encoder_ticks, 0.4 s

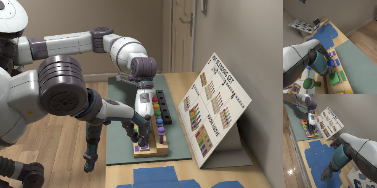R joints 88 112 -34 101 127 -74 -32, 499 -636 291, 0 0 -100, 87 50 0, 119, tips 21 -14 152, 30 130 154, 6 130 155. L joints 126 13 -88 94 102 -55 -20, 647 -261 54, 0 -3 -100, 12 99 -3, 14, tips 21 -33 153, 24 -81 155, 9 -54 86. Torso joints 281. Base. Camera 443 -1235 763, 18 86 -48, 98 -22 -3
3050,3325,1656,3195,3492,1201,1684,119,21,-14,152,30,130,154,6,130,155,3478,2198,1051,3114,3203,1418,1823,14,21,-33,153,24,-81,155,9,-54,86,281,0,0,2048

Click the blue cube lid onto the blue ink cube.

3049,3323,1657,3194,3491,1201,1684,119,21,-13,152,30,130,154,6,130,155,3473,2197,1049,3112,3201,1419,1821,0,24,-61,144,28,-54,145,9,-54,81,280,0,0,2048
